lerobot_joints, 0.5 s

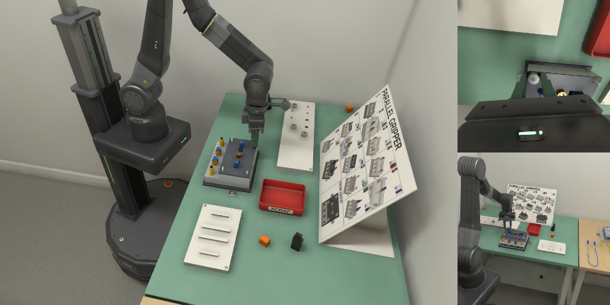R joints -12 29 98 0 53 168, 484 28 79, 0 0 -100, 41 -91 0, 29. Torso joints 430. Base. Camera 773 -735 774, -33 65 -68, 89 45 -1
{"j1.pos": -12.4, "j2.pos": 28.9, "j3.pos": 98.5, "j4.pos": 0.3, "j5.pos": 52.7, "j6.pos": 167.8, "grip.pos": 27, "t1.pos": 430.0, "forward.pos": 0.0, "left.pos": 0.0, "turn_left.pos": 0.0}

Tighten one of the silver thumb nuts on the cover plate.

{"j1.pos": -12.4, "j2.pos": 29.0, "j3.pos": 98.3, "j4.pos": 0.2, "j5.pos": 53.0, "j6.pos": 148.1, "grip.pos": 26, "t1.pos": 430.0, "forward.pos": 0.1, "left.pos": 0.0, "turn_left.pos": 0.0}
